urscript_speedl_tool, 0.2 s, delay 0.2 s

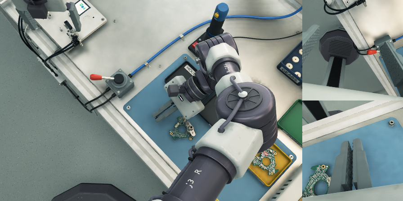R 11 833 217, -71 58 -40, -55 -10 83, 5. L -242 664 420, 0 100 0, 100 0 -3, 104. Camera 862, 0 95 31, 100 0 0

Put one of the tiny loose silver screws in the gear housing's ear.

speedl(in_tool([-0.004, -0.058, -0.041, 0.03, -0.61, -0.96]), a=5) # right
rq_move(255) # right
speedl(in_tool([-0.002, -0.002, 0.000, 0.00, 0.00, 0.00]), a=5) # left
rq_move(0) # left
